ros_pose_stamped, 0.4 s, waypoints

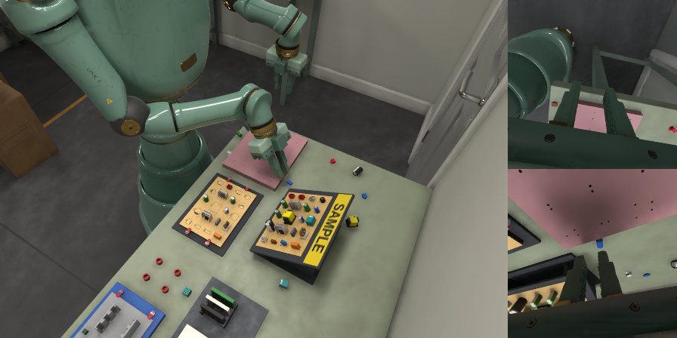R 434 -18 852, 51 -11 -85, 17 98 -2, 16. L 301 240 907, 0 0 -100, 100 0 0, 30. Base. Camera 650 -555 1585, -30 54 -79, 86 51 1
right_pose: {position: {x: 0.4342, y: -0.0176, z: 0.8522}, orientation: {x: 0.081, y: 0.960, z: -0.034, w: 0.268}}
right_gripper: {position: 0.0163}
left_pose: {position: {x: 0.3008, y: 0.2401, z: 0.9072}, orientation: {x: 0.708, y: 0.706, z: 0.000, w: 0.001}}
left_gripper: {position: 0.0300}
base: {forward: 0.0000, left: 0.0000, turn_left: 0.000}

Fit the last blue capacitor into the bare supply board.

right_pose: {position: {x: 0.4448, y: -0.0067, z: 0.8329}, orientation: {x: 0.105, y: 0.953, z: -0.030, w: 0.281}}
left_pose: {position: {x: 0.3011, y: 0.2402, z: 0.9071}, orientation: {x: 0.708, y: 0.706, z: 0.000, w: 0.001}}
base: {forward: 0.0000, left: 0.0001, turn_left: 0.000}
